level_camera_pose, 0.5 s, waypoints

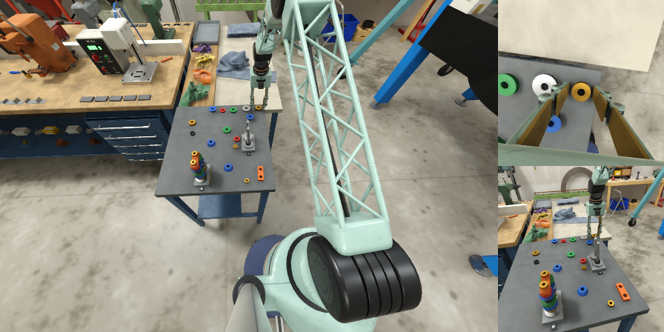R 65 766 937, 0 100 0, 100 0 5, 59. Camera 793, 0 86 51, 100 0 0
R516692484500600500600500505059

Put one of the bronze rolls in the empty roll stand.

R516691484500600500600500505035
